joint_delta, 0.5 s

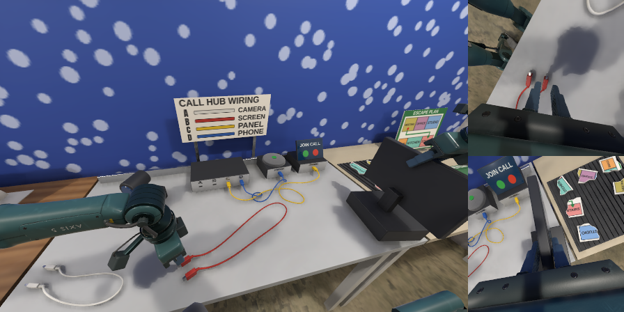R joints 104 103 -83 93 -92 81 0, 375 -623 244, 49 -9 -87, -18 -98 0, 24. L joints 82 37 -94 122 -102 82 20, 355 85 61, 4 -8 -100, 91 41 0, 21. Torso joints 353. Base. Camera 117 -18 502, 83 -17 -53, -20 -98 0

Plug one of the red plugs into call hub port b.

R502498512501499514502476 L500502500502499499500500
